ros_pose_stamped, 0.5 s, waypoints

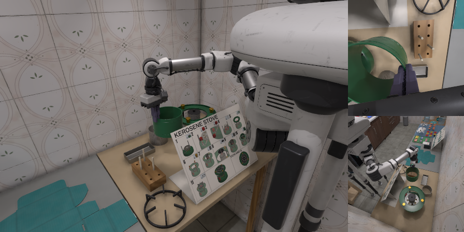R 689 92 275, 0 0 -100, -19 98 0, 3. Base. Camera 21 462 671, 73 -51 -45, -59 -80 -5
pose: {position: {x: 0.6893, y: 0.0917, z: 0.2748}, orientation: {x: -0.093, y: 0.996, z: 0.002, w: 0.000}}
gripper: {position: 0.0031}
base: {forward: 0.0000, left: 0.0000, turn_left: 0.000}

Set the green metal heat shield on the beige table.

pose: {position: {x: 0.6898, y: 0.0908, z: 0.1511}, orientation: {x: -0.092, y: 0.996, z: 0.001, w: 0.001}}
gripper: {position: 0.0005}
